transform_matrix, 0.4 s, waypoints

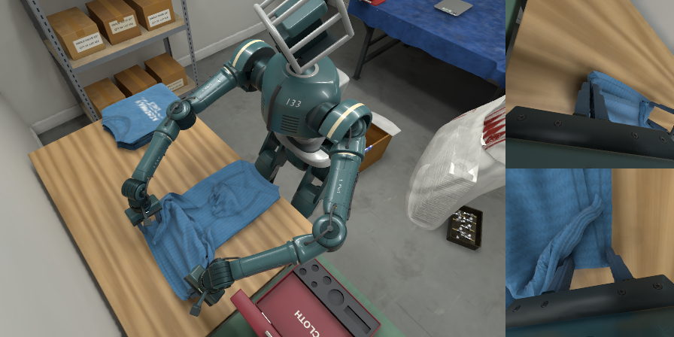R 627 -110 818, 5 8 -100, 100 0 5, 54. L 649 202 860, 36 -35 -87, 14 -90 42, 4. Base. Camera 696 541 1871, -39 -46 -80, -76 65 0
right matrix: -0.006 0.999 0.047 0.627 0.997 0.002 0.079 -0.110 0.079 0.047 -0.996 0.818; gripper: 0.054
left matrix: 0.922 0.136 0.362 0.649 0.268 -0.899 -0.347 0.202 0.278 0.417 -0.865 0.860; gripper: 0.004
base: 0.000 0.000 0.000

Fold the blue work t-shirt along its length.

right matrix: -0.006 0.999 0.047 0.626 0.997 0.003 0.078 -0.110 0.078 0.047 -0.996 0.814
left matrix: 0.924 0.136 0.358 0.647 0.275 -0.886 -0.373 0.211 0.267 0.443 -0.856 0.854; gripper: 0.006
